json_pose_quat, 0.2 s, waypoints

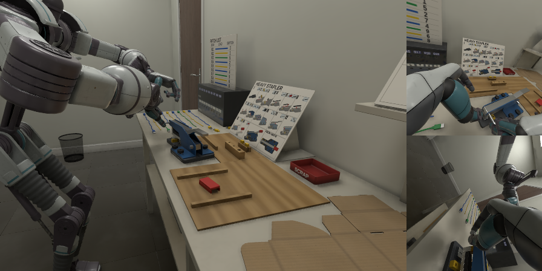R 508 -17 104, 46 39 -80, -32 91 26, 0, tips 23 44 153, 24 73 155, 9 55 79. L 545 83 191, 11 -69 -71, -99 -16 0, 34, tips 21 -20 153, 21 -95 154, 9 -55 93. Camera 534 -1143 385, 14 95 -30, 99 -14 0
{"right": {"position": [0.508, -0.017, 0.104], "rotation": [0.265, -0.118, 0.941, 0.174], "gripper": 0.000, "thumb": [0.023, 0.044, 0.153], "index": [0.024, 0.073, 0.155], "middle": [0.009, 0.055, 0.079]}, "left": {"position": [0.545, 0.083, 0.191], "rotation": [0.246, 0.706, -0.598, 0.290], "gripper": 0.034, "thumb": [0.021, -0.020, 0.153], "index": [0.021, -0.095, 0.154], "middle": [0.009, -0.055, 0.093]}}

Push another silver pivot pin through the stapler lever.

{"right": {"position": [0.511, -0.017, 0.104], "rotation": [0.269, -0.116, 0.940, 0.172], "thumb": [0.023, 0.051, 0.151], "index": [0.025, 0.066, 0.153], "middle": [0.009, 0.056, 0.079]}, "left": {"gripper": 0.035, "index": [0.021, -0.096, 0.154]}}
